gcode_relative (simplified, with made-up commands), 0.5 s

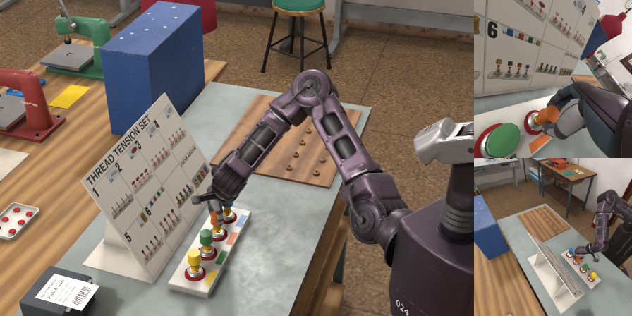R 208 -558 84, 0 0 -100, -32 -95 0, 26, tips 10 19 104, 19 58 106, 4 57 105, -8 35 48, -19 34 44. Base. Camera 860 538 1127, -45 -69 -57, -83 56 -2

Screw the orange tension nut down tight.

G91 G1 X0.2 Y-0.3 Z0.7 A0.0 B0.1 C2.9 S46.4
M100 (thumb) 0.8 -7.9 0.1
M100 (index) 0.4 9.4 0.1
M100 (middle) 1.0 10.0 0.8
M100 (ring) 0.2 -1.6 6.5
M100 (little) 0.1 -0.7 4.2
